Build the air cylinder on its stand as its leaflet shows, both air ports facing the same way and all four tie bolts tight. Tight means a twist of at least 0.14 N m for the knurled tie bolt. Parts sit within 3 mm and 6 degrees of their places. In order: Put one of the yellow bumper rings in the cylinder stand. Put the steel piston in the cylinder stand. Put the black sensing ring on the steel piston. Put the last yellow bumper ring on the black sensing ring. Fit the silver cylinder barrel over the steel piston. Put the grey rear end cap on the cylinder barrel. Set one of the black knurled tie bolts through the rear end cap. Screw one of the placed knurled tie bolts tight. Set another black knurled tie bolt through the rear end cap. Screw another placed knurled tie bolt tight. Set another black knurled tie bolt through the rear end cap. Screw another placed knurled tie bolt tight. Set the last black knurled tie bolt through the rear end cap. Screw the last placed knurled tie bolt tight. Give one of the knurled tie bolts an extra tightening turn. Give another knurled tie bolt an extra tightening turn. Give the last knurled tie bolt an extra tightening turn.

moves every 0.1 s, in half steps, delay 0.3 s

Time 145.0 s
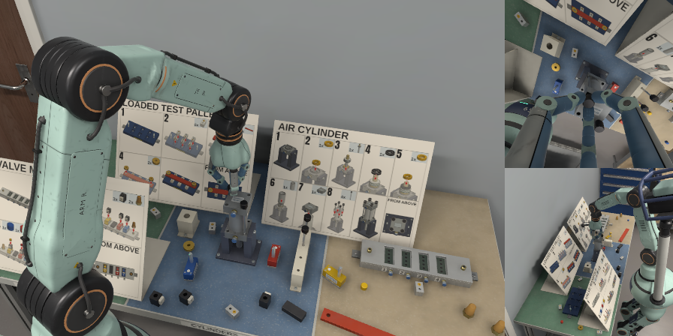C542 R487692443500600500592500461012t500486646i512506646m487507646e439584386

R500498500499608497500
R500500500500608500500
R500500500500608500500
R500498500500600500500t500507497i489496495m510495495
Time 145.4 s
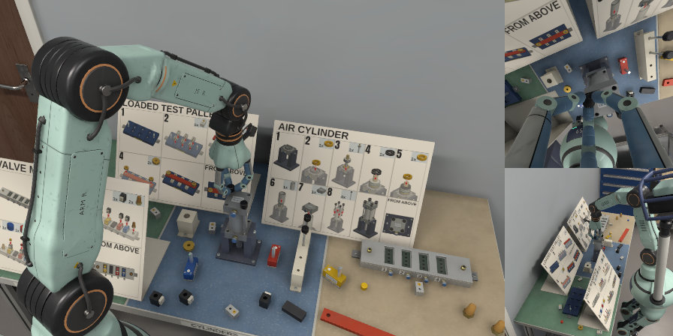C542 R487692443500600500534500406013t500486645i512507646m487507646e439584386

R500500500500560500500t500502499i496499498m503498498
R500500500500508500500t500499500i501500500m499500500
R500500500500454500500t500498500i501501500m498501500
R500500500500414500500
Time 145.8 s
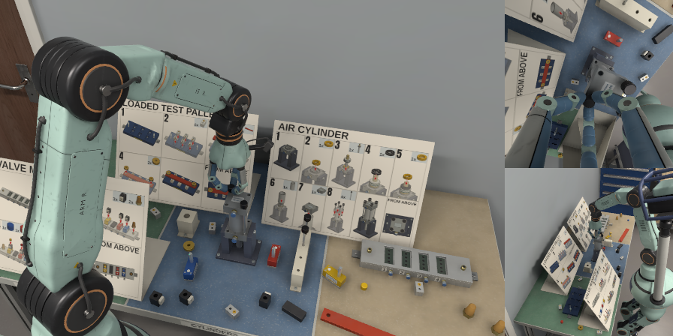C542 R487692443500600500461500408013t500486645i513507646m487507646e439584386

R500500500500396500500
R500500500500392500500
R500500500500394500500
R500500500500394500500
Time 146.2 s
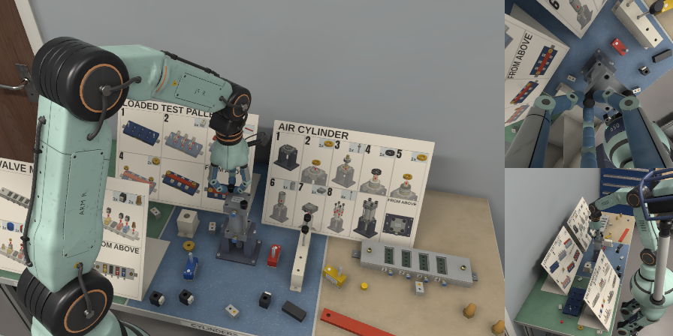C542 R487692443500600500502500400017t500484646i514508647m485508646e439584386

R500500500501394503500
R500500500501392503500
R500500500500394500500
R500500500500394500500
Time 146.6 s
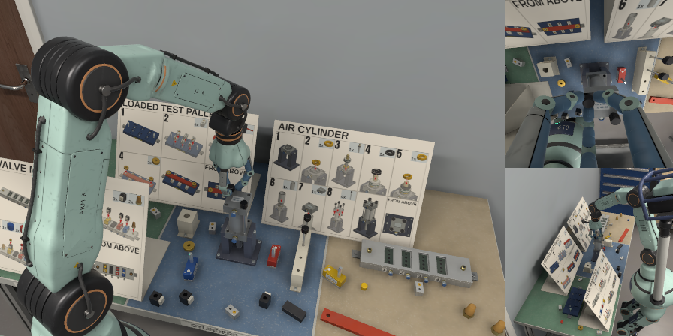C542 R487692443500600500574500433017t500483646i514508647m485508646e439584386

R500500500500394500500
R500500500502394501500
R500500500499392502500
R500500500499394502500
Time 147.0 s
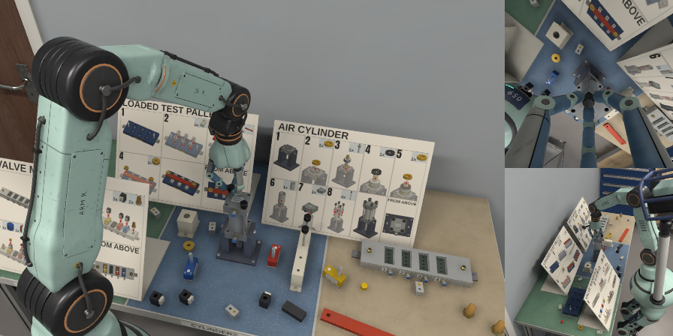C542 R487692443500600500600500507017t500483646i514508647m485508646e439584386

R500500500500394500500
R500500500500394500500
R500500500500392500500
R502500501501392503500
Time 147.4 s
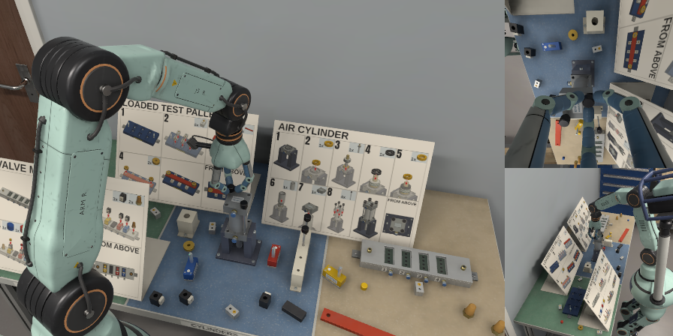C542 R487692443500600500564500577017t500483646i514508647m485508646e439584386

R500500500499394502500
R500500500500394500500
R500500500502394501500
R500500500500394500500
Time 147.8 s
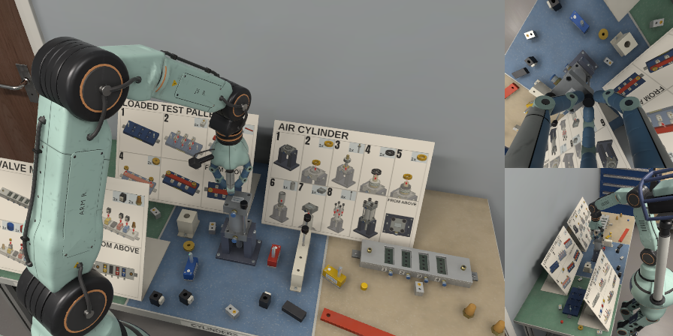C542 R487692443500600500477500597018t500483646i514508647m485508646e439584386

R500500500500394500500i500499499
R500500500500392500500
R500500500500392500500
R500500500500394500500t500501500
